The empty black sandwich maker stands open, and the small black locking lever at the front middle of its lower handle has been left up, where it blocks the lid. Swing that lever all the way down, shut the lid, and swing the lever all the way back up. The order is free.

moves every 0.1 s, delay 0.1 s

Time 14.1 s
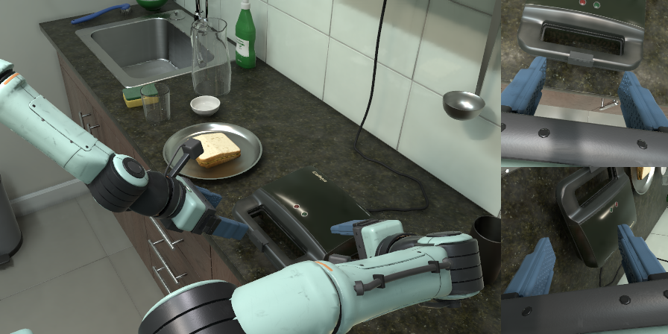C537 R538646387468565569476424561070e493594310 L492653415564565541554500416080e393572398

hold
hold
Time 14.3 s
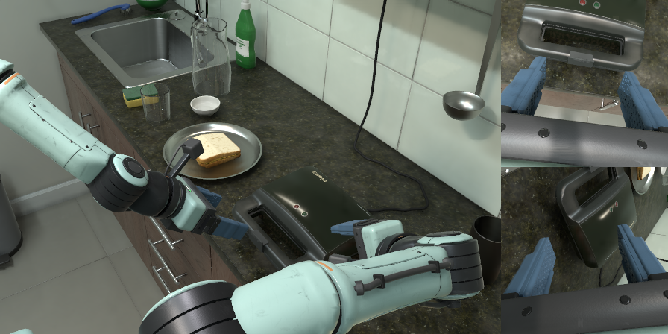C537 R538646387468565569476424561070e493593310 L492653415564565541554500416080e393572398

hold
hold
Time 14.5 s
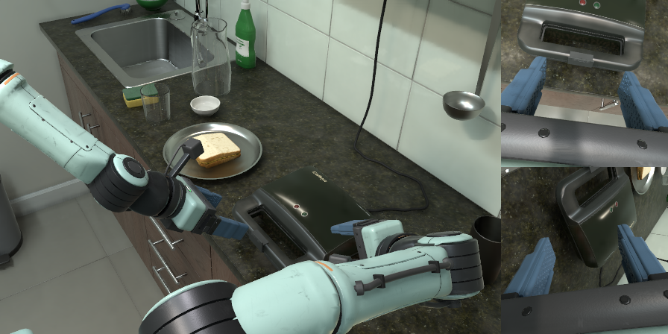C537 R538646387468565569476424561070e493593310 L492653415564565541554500416080e393572398

done
